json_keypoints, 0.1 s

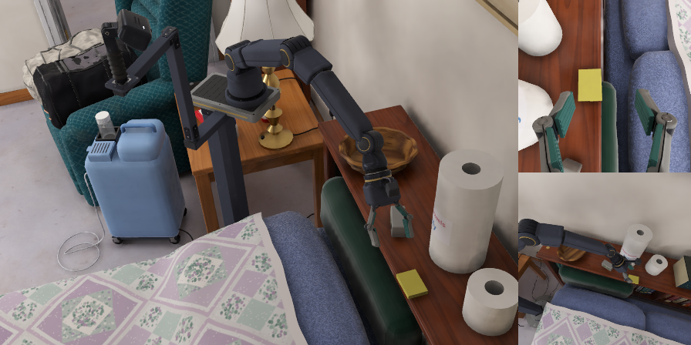R 730 -337 131, 47 -44 -76, -69 -73 0, 71. Camera 1071 -1263 1211, -45 60 -66, 84 53 -10
{"arm": {"points": [673.8, -283.7, 222.5, 761.3, -304.1, 130.9, 698.8, -369.9, 130.8]}}

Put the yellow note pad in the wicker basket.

{"arm": {"points": [688.0, -284.9, 202.5, 777.5, -307.7, 113.4, 715.1, -373.6, 113.8]}}
